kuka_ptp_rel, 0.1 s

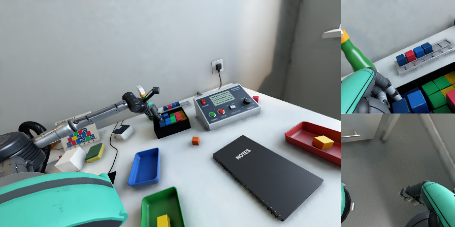R joints 51 109 -111 140 -17 -32 97, 168 -340 517, -33 0 -94, 94 0 -33, 96, tips 15 -12 123, 21 106 124, 4 106 125, -13 107 122, -28 104 102. L joints 89 109 -71 113 60 -54 80, 511 571 802, 29 -9 -95, -54 -83 -9, 10, tips 15 -28 124, 16 -64 125, 7 -43 71, -10 -40 63, -21 -39 57. Torso joints 77. Base. Head 48 15. Camera 233 69 1116, 50 72 -48, 69 -67 -28

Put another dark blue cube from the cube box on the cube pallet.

L: PTP_REL {A1 0.16, A2 0.14, A3 0.61, A4 -0.01, A5 0.62, A6 -0.52, A7 -0.59}
L: GRIP(0.0)
L: SET_little({little_x -0.2, little_y -0.1, little_z -1.0})
